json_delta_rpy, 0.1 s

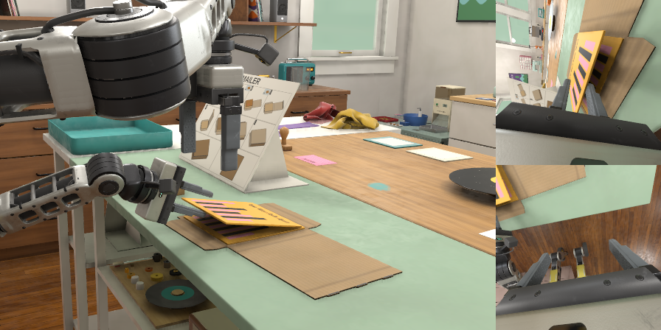R 465 -191 231, 0 0 -100, 0 -100 0, 110. L 600 91 61, 92 5 -39, -39 -2 -92, 30. Base. Camera 102 -888 402, 51 83 -23, 85 -52 2

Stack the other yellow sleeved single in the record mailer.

{"left": {"position": {"x": 1.8, "y": 0.2, "z": -1.7}, "rotation": {"roll": -0.1, "pitch": 3.8, "yaw": 0.0}, "grip": 0.35}}
